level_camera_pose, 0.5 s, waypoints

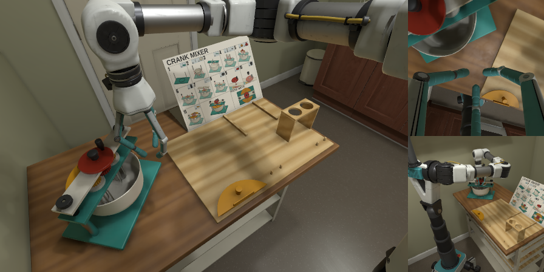R -151 402 367, 2 100 1, 92 -2 39, 29, tips 0 -21 199, 18 11 199, -18 10 199. Base. Camera 616, -3 70 72, 100 5 0
R462601342502600501592498539029t500500500i500500500m500500500 B500500500

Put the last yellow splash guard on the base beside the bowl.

R512622339500600500554500584029i501501500m501500500
